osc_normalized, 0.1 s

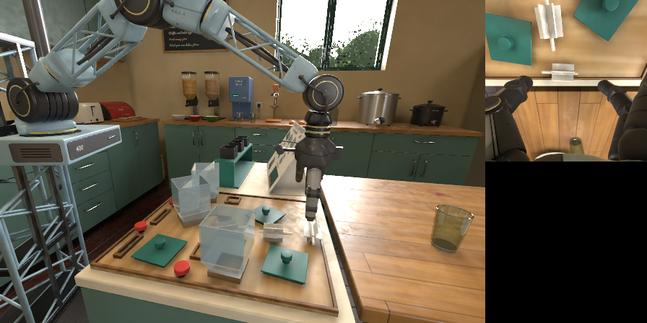R 874 -248 128, 0 2 -100, 31 95 2, 109, tips 0 -68 176, 30 122 159, 0 64 178, -30 125 157. Base. Camera 651 -780 394, 7 96 -28, 100 -7 1

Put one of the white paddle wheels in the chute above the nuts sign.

[0.011, -0.020, -0.090, 0.000, 0.000, 0.000, -0.43, 0.000, 0.000, 0.000, 0.000, 0.000, 0.000, 0.000, 0.000, 0.000, 0.000, 0.000, 0.000, 0.000, 0.000, 0.000]
